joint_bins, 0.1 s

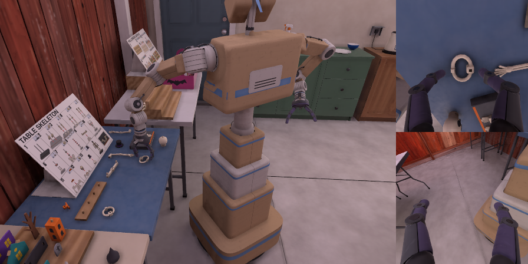R joints -29 82 -39 118 -61 15 72, -112 -325 163, -65 56 -51, 74 62 -26, 126, tips 0 -74 146, 0 74 147. L joints 70 11 129 93 56 -22 26, 201 505 27, 0 0 -100, 77 63 0, 66, tips 0 41 146, 0 -41 147. Torso joints 546. Base. Camera -928 819 881, 74 -43 -53, -51 -86 -1

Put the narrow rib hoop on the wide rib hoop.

128 128 128 128 128 128 128 255 128 128 128 128 128 128 125 127 126 125 129 126 132 133 128 128 128 128 128 128 128 128 128 128
